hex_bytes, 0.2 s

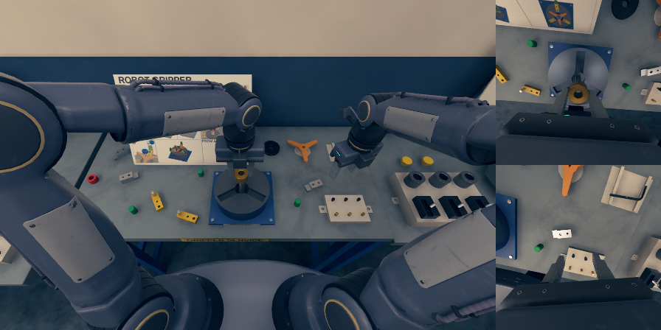R 272 523 350, 0 100 0, 94 0 34, 53. L -19 496 331, 0 100 0, 100 0 0, 39. Base. Head 0 54. Camera 646, 0 81 58, 100 0 0

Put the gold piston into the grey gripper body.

80080080080080080083B80180A884800800800FFD800800800800800
